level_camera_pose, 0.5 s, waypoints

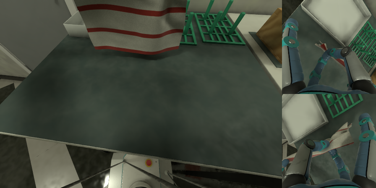R 55 16 285, -9 88 46, 9 46 -88, 0, tips 0 -8 121, 76 0 122, 0 4 118, -75 0 121. L -140 -5 321, 4 88 47, 15 -47 87, 0, tips 0 2 119, 77 0 121, 0 -2 119, -76 0 122. Base. Head 0 56. Camera 231, 0 83 56, 100 0 0
R514504321491588546509546412000t500500500i500500500m500500500r500500500 L465499330504588547515453587000t500500500i500500500m500500500r500500500 B500500500 E500500

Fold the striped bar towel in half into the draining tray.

Rt500521484m500474477 L465499330505588547516453587000t500482485m500527475r499500500 B499500503
